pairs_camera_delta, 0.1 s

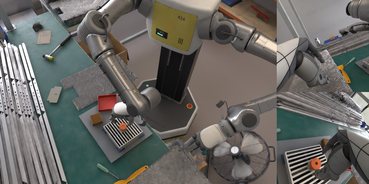R -75 140 1033, -2 59 81, -98 -18 10, 31, tips 13 17 134, 16 83 135, 7 47 80, -11 44 71. L 176 204 850, -54 54 65, 69 -16 71, 22, tips 14 -24 134, 17 -78 136, 7 -47 80, -11 -43 71. Base. Camera 1026, 2 -58 -82

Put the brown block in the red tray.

R: position x=-17 y=-7 z=+4 rotation rx=-3.6 ry=-2.2 rz=-3.3 grip=+1 thumb thumb_x=+0 thumb_y=+0 thumb_z=+0 index index_x=+0 index_y=+0 index_z=+0 middle middle_x=+0 middle_y=+0 middle_z=-1 ring ring_x=+0 ring_y=+0 ring_z=+0 | L: position x=+0 y=+0 z=+0 grip=+1 thumb thumb_x=+0 thumb_y=+0 thumb_z=+0 index index_x=+0 index_y=+0 index_z=+0 middle middle_x=-1 middle_y=+0 middle_z=+0 ring ring_x=+0 ring_y=+0 ring_z=+0 | base forward=+0 left=+0 turn_left=+0.0
